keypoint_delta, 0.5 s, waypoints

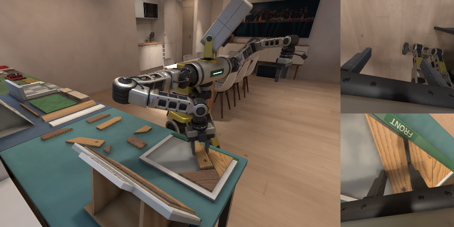R 126 482 618, 9 100 1, 99 -9 14, 49. L 668 280 1054, 0 100 0, -75 0 -66, 110. Base. Camera 531, 0 44 90, 100 1 0

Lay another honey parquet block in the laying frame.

R507509499505499500495499498 L500500500 B500500500
